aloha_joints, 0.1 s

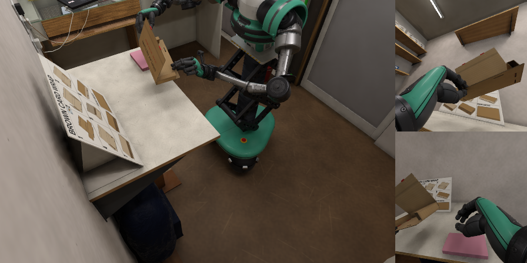R joints 42 58 -25 122 48 -40 70, 568 -138 1089, 40 71 -58, 90 -17 41, 5, tips 15 38 124, 24 57 125, 6 57 125, -10 41 64, -21 39 59. L joints 50 42 -74 113 -74 -83 134, 556 114 1045, 99 -15 4, -4 -48 -88, 0, tips 17 -42 124, 27 -51 125, 9 -53 124, -10 -43 56, -22 -42 50. Torso joints 230. Base. Camera 934 932 1694, -33 -55 -77, -86 52 -1
[0.873, 0.740, -1.298, 1.976, -1.283, -1.446, 2.342, 0.00, 0.017, -0.042, 0.124, 0.027, -0.051, 0.125, 0.009, -0.053, 0.124, -0.010, -0.043, 0.056, -0.022, -0.042, 0.050, 0.733, 1.015, -0.444, 2.135, 0.833, -0.698, 1.223, 0.05, 0.015, 0.038, 0.124, 0.024, 0.057, 0.125, 0.006, 0.057, 0.125, -0.010, 0.041, 0.064, -0.021, 0.039, 0.059, 0.230, 0.000, 0.000, 0.000]

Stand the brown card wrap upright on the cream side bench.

[0.872, 0.776, -1.362, 1.952, -1.399, -1.443, 2.191, 0.00, 0.024, -0.073, 0.108, 0.019, -0.036, 0.118, 0.005, -0.040, 0.117, -0.010, -0.043, 0.056, -0.021, -0.041, 0.051, 0.733, 1.014, -0.444, 2.135, 0.835, -0.697, 1.224, 0.07, 0.015, 0.036, 0.125, 0.024, 0.058, 0.125, 0.006, 0.058, 0.125, -0.010, 0.041, 0.066, -0.021, 0.039, 0.059, 0.230, 0.000, 0.000, 0.000]
